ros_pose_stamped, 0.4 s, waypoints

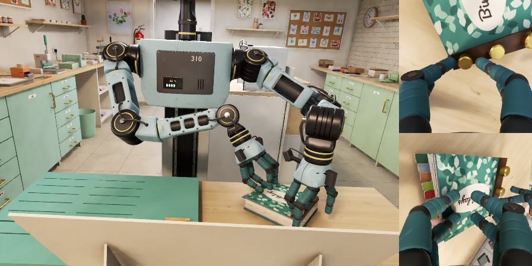R 390 248 59, 39 51 -76, 46 61 64, 14, tips 19 -15 131, 19 15 131, -19 15 131, -19 -15 131. L 512 314 61, 0 0 -100, -50 87 0, 26, tips 19 21 131, 19 -21 131, -19 -56 131, -19 56 131. Base. Camera 1062 40 441, -94 2 -33, 0 100 4
right_pose: {position: {x: 0.3899, y: 0.2478, z: 0.0589}, orientation: {x: 0.301, y: 0.890, z: 0.325, w: 0.108}}
right_gripper: {position: 0.0139}
right_thumb: {thumb_x: 0.0185, thumb_y: -0.0149, thumb_z: 0.1313}
right_index: {index_x: 0.0186, index_y: 0.0152, index_z: 0.1306}
right_middle: {middle_x: -0.0186, middle_y: 0.0153, middle_z: 0.1309}
right_ring: {ring_x: -0.0186, ring_y: -0.0151, ring_z: 0.1310}
left_pose: {position: {x: 0.5123, y: 0.3136, z: 0.0606}, orientation: {x: -0.256, y: 0.967, z: 0.001, w: 0.002}}
left_gripper: {position: 0.0260}
left_thumb: {thumb_x: 0.0188, thumb_y: 0.0212, thumb_z: 0.1308}
left_index: {index_x: 0.0186, index_y: -0.0210, index_z: 0.1308}
left_middle: {middle_x: -0.0186, middle_y: -0.0560, middle_z: 0.1307}
left_ring: {ring_x: -0.0186, ring_y: 0.0561, ring_z: 0.1310}
base: {forward: 0.0000, left: 0.0000, turn_left: 0.000}

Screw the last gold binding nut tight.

right_pose: {position: {x: 0.3919, y: 0.2473, z: 0.0476}, orientation: {x: 0.303, y: 0.890, z: 0.321, w: 0.110}}
right_gripper: {position: 0.0282}
right_thumb: {thumb_x: 0.0186, thumb_y: -0.0293, thumb_z: 0.1347}
right_index: {index_x: 0.0186, index_y: 0.0147, index_z: 0.1306}
right_middle: {middle_x: -0.0186, middle_y: 0.0144, middle_z: 0.1308}
right_ring: {ring_x: -0.0186, ring_y: -0.0346, ring_z: 0.1346}
left_pose: {position: {x: 0.5108, y: 0.3177, z: 0.0597}, orientation: {x: -0.366, y: 0.931, z: 0.001, w: 0.001}}
left_thumb: {thumb_x: 0.0188, thumb_y: 0.0211, thumb_z: 0.1308}
left_index: {index_x: 0.0186, index_y: -0.0212, index_z: 0.1308}
left_middle: {middle_x: -0.0186, middle_y: -0.0565, middle_z: 0.1306}
left_ring: {ring_x: -0.0186, ring_y: 0.0563, ring_z: 0.1309}
base: {forward: 0.0001, left: 0.0001, turn_left: 0.000}
